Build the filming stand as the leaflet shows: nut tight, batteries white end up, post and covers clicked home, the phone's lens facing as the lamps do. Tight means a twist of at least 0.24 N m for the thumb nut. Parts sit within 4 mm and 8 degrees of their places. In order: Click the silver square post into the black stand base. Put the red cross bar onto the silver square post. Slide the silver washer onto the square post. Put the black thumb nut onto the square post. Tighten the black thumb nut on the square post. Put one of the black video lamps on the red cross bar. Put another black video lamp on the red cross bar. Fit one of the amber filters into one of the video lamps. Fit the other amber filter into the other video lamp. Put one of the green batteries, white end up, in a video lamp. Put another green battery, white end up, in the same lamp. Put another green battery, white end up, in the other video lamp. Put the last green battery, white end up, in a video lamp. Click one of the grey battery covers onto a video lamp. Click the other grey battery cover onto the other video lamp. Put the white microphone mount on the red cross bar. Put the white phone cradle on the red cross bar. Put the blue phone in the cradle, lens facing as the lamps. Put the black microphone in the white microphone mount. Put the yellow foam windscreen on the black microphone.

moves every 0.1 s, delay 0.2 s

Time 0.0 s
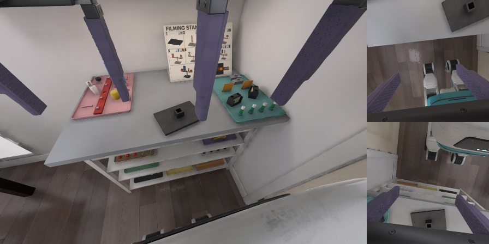C548 R526533287499600500403499474128e598474268 L457537292501600501596499526128e398503261 E485548

hold
R501501507501500500500 L498501502
R502503517503500501500 L494502506501500500500e496498495
R502505526505500502500 L491503509502500501500e494495491
R501506529506500501500 L490503509503500501500e494493490
R501505531506500501500e502510516 L489503510503500501500e493493489
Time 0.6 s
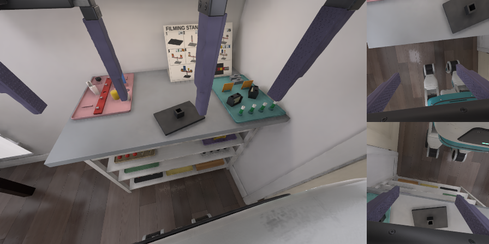C548 R526534292498600503403499474128e599474269 L456538293501600502596499526128e398503260 E485548

R500504534507500502500 L488504511503500501500e493493488
R500505537507500502500 L488505512503500501500e494494488
R500506539507500502500 L487505512504500501500e494494488
R501506541508500502500 L486505512504500501500e494494488
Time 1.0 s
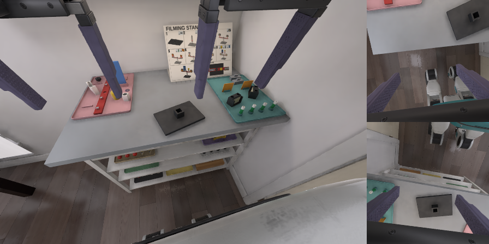C548 R527536306496599512403499474128e600478274 L451540298499600506597499526128e395500256 E485548

R503505541508500502500 L487505513504500501500
R503506541508500502500 L487505513504500501500
R503507543509500502500 L486504514504500501500e494503495
R503507545509500502500 L484504515504500501500
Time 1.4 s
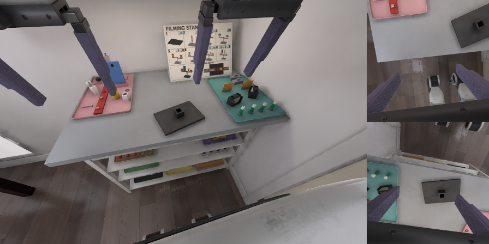C548 R528539324493597522403499474128e600481278 L445542303498599512597499526128e393498251 E485548

R503506545509500502500 L484504516504500501500
R502505545509500502500e500509511 L484504515504500501500
R501505546510500503500 L484504514504500501500
R502505546510501503500 L484505514504500501500
